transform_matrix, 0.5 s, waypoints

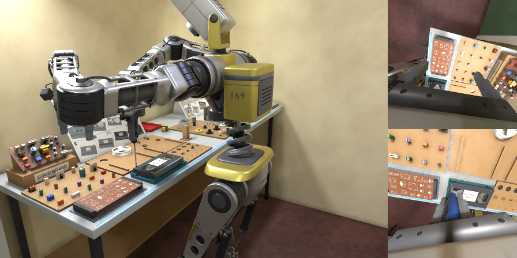R 317 146 966, 0 0 -100, 39 -92 0, 25. L 324 375 1042, 0 0 -100, 100 0 0, 110. Base. Camera -421 881 1304, 52 -80 -30, -84 -54 -2
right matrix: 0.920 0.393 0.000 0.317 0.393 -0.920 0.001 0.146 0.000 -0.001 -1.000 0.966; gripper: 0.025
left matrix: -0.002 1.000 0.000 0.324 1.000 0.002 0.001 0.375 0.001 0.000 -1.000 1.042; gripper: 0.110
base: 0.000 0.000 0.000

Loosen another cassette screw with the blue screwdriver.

right matrix: 0.724 -0.690 0.002 0.318 -0.690 -0.724 0.001 0.148 0.001 -0.002 -1.000 0.966; gripper: 0.000
